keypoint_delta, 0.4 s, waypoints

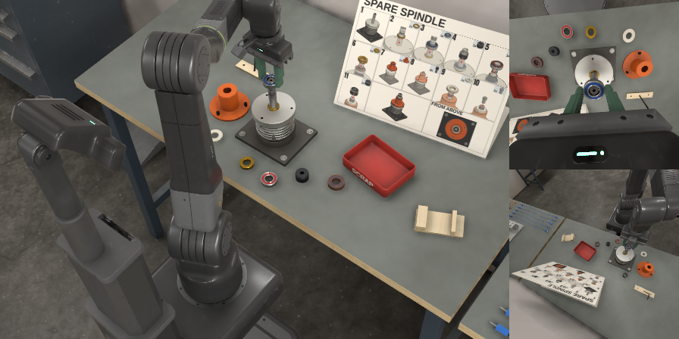R -59 1136 1179, 0 100 0, -77 0 64, 41. Base. Camera 1349, -7 78 62, 100 9 0

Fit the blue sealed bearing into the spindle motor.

R501522499491501507506500495 B500500500
